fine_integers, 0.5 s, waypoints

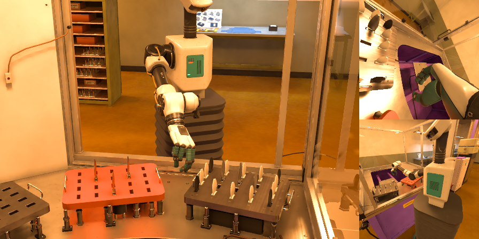R 716 -266 219, 12 -26 -96, 95 31 3, 27, tips 15 26 124, 24 68 126, 6 67 125, -10 40 66, -21 39 59. Base. Camera 1982 -642 879, -90 26 -35, 28 96 0
71598,-26630,21941,16959,23267,-2067,2670,1471,2592,12427,2371,6776,12589,639,6748,12535,-957,4025,6575,-2133,3884,5943,0,0,0

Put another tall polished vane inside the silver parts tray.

70391,-28059,21838,16325,23689,-1992,2671,1467,2573,12423,2371,6771,12590,636,6762,12540,-959,4028,6591,-2089,3896,5861,-1,-2,-24
